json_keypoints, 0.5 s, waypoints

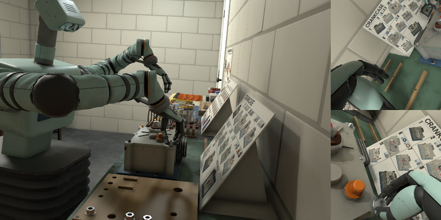R 528 -12 982, -1 -1 -100, 76 65 -1, 11, tips 12 27 104, 18 51 105, 3 51 105. L 365 361 1093, 0 0 -100, -98 19 0, 66, tips 13 0 105, 20 -79 106, 5 -78 105. Camera 741 -872 1241, -26 95 -18, 96 28 6
{"right": {"points": [529.2, -10.5, 1101.7, 516.2, -21.8, 981.9, 539.9, -1.3, 981.5], "thumb": [11.6, 27.2, 104.1], "index": [17.6, 51.3, 105.2], "middle": [3.2, 50.9, 105.3]}, "left": {"points": [364.3, 360.8, 1212.9, 322.6, 368.9, 1092.7, 407.0, 352.2, 1093.1], "thumb": [12.8, 0.0, 104.7], "index": [19.9, -78.8, 105.7], "middle": [5.1, -78.5, 105.1]}}

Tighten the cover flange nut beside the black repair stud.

{"right": {"points": [528.9, -9.3, 1101.0, 518.9, -6.2, 981.1, 537.7, -13.2, 981.0], "thumb": [13.9, 37.6, 101.1], "index": [17.0, 44.9, 103.2], "middle": [3.7, 46.1, 103.3]}, "left": {"points": [364.2, 361.2, 1212.8, 322.5, 369.3, 1092.6, 407.1, 352.6, 1093.0], "thumb": [13.0, 0.5, 104.8], "index": [19.9, -78.9, 105.7], "middle": [5.9, -78.6, 105.2]}}
